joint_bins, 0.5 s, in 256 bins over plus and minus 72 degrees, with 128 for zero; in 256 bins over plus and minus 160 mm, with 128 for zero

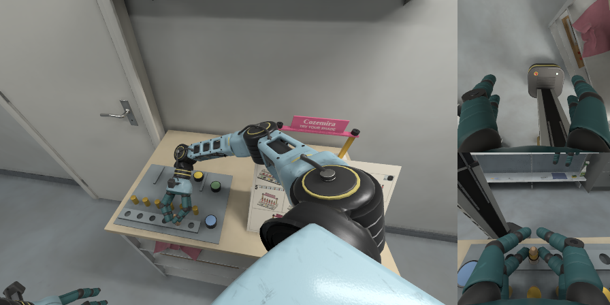R joints 61 43 -91 64 -42 80 153, 428 -163 76, -41 73 -54, 87 49 0, 7, tips 19 -11 131, 19 12 131, -19 14 131, -19 -14 131. L joints 49 47 -67 120 -118 96 -24, 383 150 119, 0 0 -100, 0 -100 0, 112, tips 19 66 131, 19 -66 131, -19 -66 131, -19 66 131. Torso joints 812. Base. Head -50 45. Camera 106 -63 665, 45 -55 -70, -77 -64 0

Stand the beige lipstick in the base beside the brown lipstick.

128 128 128 128 128 128 128 0 128 130 127 128 124 126 128 124 127 128 132 127 128 128 128 128 128 128 128 255 128 128 128 128 128 128 128 128 128 128 128 128 128 128 128 128 128 128
